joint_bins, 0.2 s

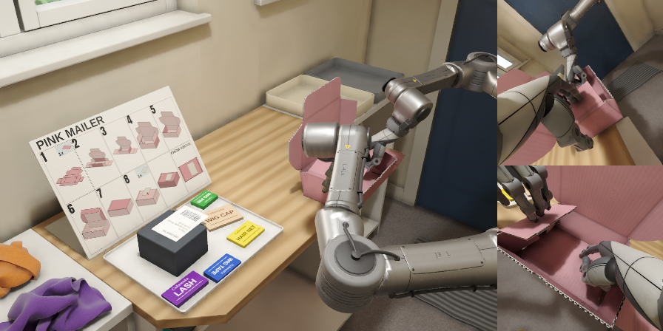R joints 79 63 -69 114 -102 64 -108, 540 -85 821, -22 29 -93, 98 11 -19, 0, tips 27 86 102, 31 119 131, 5 43 70, -11 41 63. L joints 70 63 -49 119 107 -56 -27, 575 85 900, 17 -19 -97, 5 98 -19, 81, tips 11 -2 134, 25 -100 135, 6 -99 135, -12 -101 131. Torso joints 509. Base. Camera 169 1100 1591, 48 -71 -52, -83 -56 0

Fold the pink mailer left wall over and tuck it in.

128 128 128 128 128 128 128 0 128 128 128 128 128 128 128 128 128 128 128 128 116 127 134 125 139 140 117 159 128 125 128 128 131 128 128 131 128 128 133 128 128 128 128 128
